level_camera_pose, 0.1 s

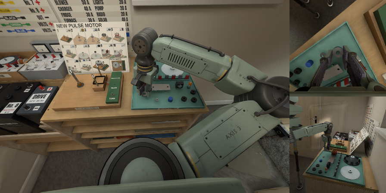R 1 395 342, 0 100 0, -85 0 53, 29. Base. Head -3 52. Camera 468, 0 78 62, 100 0 0
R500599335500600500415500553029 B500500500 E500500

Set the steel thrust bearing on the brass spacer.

R489591338500600500415500553020 E501499
